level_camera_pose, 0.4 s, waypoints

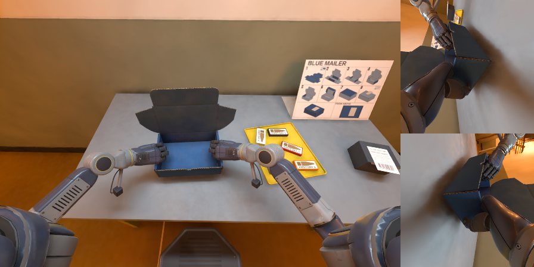R 89 597 354, -8 78 62, -100 -6 -6, 4, tips 17 48 122, 20 66 124, 4 67 125, -13 68 121, -28 86 109. L -182 597 335, 2 79 62, -100 6 -4, 4, tips 17 -49 121, 21 -67 124, 4 -68 124, -13 -69 121, -28 -70 109. Base. Head 0 53. Camera 656, 0 80 61, 100 0 0
R522649339492578562400494494004t500500500i500500500m500500500r500500500l500500500 L454649334502579562400506496004t500500500i500500500m500500500r500500500l500500500 B500500500 E500500

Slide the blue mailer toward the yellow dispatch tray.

R523649339492578562400494495000t503526485i500486495m500492497r500496499 L455649334502579562400506496000t502477486i500513496m500507497r500503500l500501500
